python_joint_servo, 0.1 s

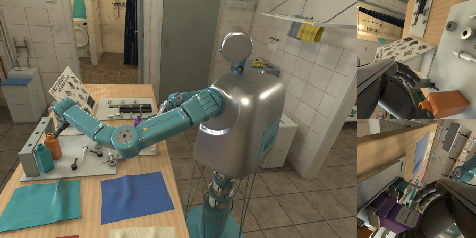R joints 60 12 -78 90 84 -30 -102, 436 179 102, 59 65 -48, -74 68 0, 68, tips 15 5 124, 21 88 125, 4 88 126. L joints 45 64 -20 69 81 -57 -70, 566 578 161, 38 38 -84, -72 70 -1, 61, tips 15 -9 125, 24 -86 126, 7 -85 125. Torso joints 357. Base. Camera -350 876 740, 55 -68 -49, -75 -66 8
right.servo_j([1.051, 0.201, -1.361, 1.573, 1.459, -0.517, -1.774])
right.gripper.move(0.068)
right.move_thumb(0.015, 0.005, 0.124)
right.move_index(0.021, 0.088, 0.125)
right.move_middle(0.004, 0.088, 0.126)
left.servo_j([0.781, 1.125, -0.355, 1.200, 1.411, -0.999, -1.220])
left.gripper.move(0.061)
left.move_thumb(0.015, -0.009, 0.125)
left.move_index(0.024, -0.086, 0.126)
left.move_middle(0.007, -0.085, 0.125)
torso.move(0.357)
base.move(0.000, 0.000, 0.000)

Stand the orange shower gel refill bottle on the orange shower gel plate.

right.servo_j([1.064, 0.298, -1.357, 1.731, 1.386, -0.533, -1.649])
right.gripper.move(0.067)
right.move_middle(0.004, 0.087, 0.126)
left.servo_j([0.781, 1.125, -0.355, 1.201, 1.410, -0.999, -1.219])
left.gripper.move(0.062)
